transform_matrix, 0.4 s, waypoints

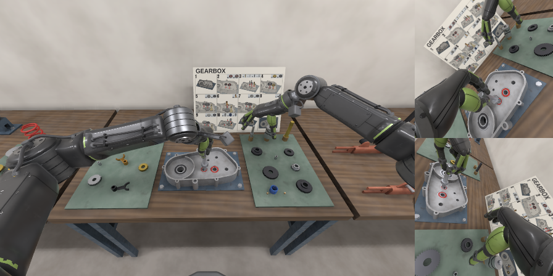R 585 -196 122, 0 0 -100, 49 87 0, 96, tips 15 -12 123, 21 106 124, 4 106 125, -13 107 122, -28 104 102. L 480 8 118, 0 0 -100, -94 33 0, 3, tips 15 -37 124, 23 -53 124, 7 -58 126, -10 -43 56, -22 -42 51. Base. Head 0 43. Camera 106 -1 537, 73 0 -68, 0 -100 0
right matrix: -0.869 0.495 -0.002 0.585 0.495 0.869 -0.001 -0.196 0.001 -0.002 -1.000 0.122; gripper: 0.096; thumb: 0.015 -0.012 0.123; index: 0.021 0.106 0.124; middle: 0.004 0.106 0.125; ring: -0.013 0.107 0.122; little: -0.028 0.104 0.102
left matrix: -0.335 -0.942 0.000 0.480 -0.942 0.335 0.000 0.008 0.000 0.000 -1.000 0.118; gripper: 0.003; thumb: 0.015 -0.037 0.124; index: 0.023 -0.053 0.124; middle: 0.007 -0.058 0.126; ring: -0.010 -0.043 0.056; little: -0.022 -0.042 0.051
base: 0.000 0.000 0.000
head: -0.001 0.751

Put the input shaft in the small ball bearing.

right matrix: -0.869 0.495 -0.002 0.585 0.495 0.869 -0.002 -0.196 0.001 -0.002 -1.000 0.123
left matrix: -0.335 -0.942 0.019 0.482 -0.942 0.335 0.016 0.010 -0.022 -0.012 -1.000 0.116; gripper: 0.000; thumb: 0.014 -0.052 0.119; index: 0.022 -0.049 0.123; middle: 0.005 -0.048 0.121; ring: -0.011 -0.042 0.056
base: 0.000 0.001 0.001
head: 0.001 0.751
